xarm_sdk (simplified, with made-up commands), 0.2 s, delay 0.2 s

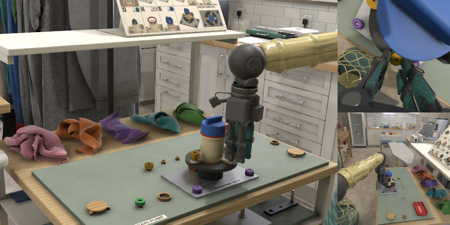R 537 -243 106, 1 0 -100, 15 -99 0, 24. Camera -42 660 533, 64 -71 -30, -73 -68 3
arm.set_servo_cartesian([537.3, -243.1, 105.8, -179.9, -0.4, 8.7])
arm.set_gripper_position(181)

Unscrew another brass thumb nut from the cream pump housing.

arm.set_servo_cartesian([543.6, -254.3, 106.6, -180.0, 0.0, 52.0])
arm.set_gripper_position(119)
